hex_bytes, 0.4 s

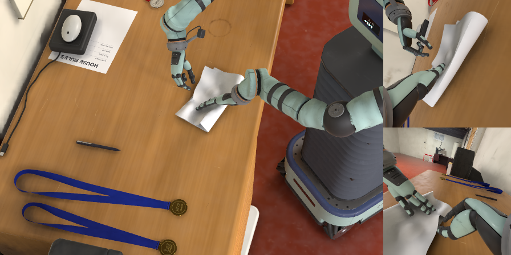R -93 1458 985, 43 87 -25, -49 -1 -87, 5, tips 13 28 105, 13 54 106, 5 37 63. L 11 1501 881, -5 94 -34, 91 -9 -40, 25, tips 47 -87 63, 22 -120 82, 4 -129 86. Camera 2253, -5 87 49, 100 6 0

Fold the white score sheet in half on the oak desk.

7A99808F57E1AE482FFB87F481E7FC7FD7D37FB800800800800801800800800800B34800800800800800800800800800
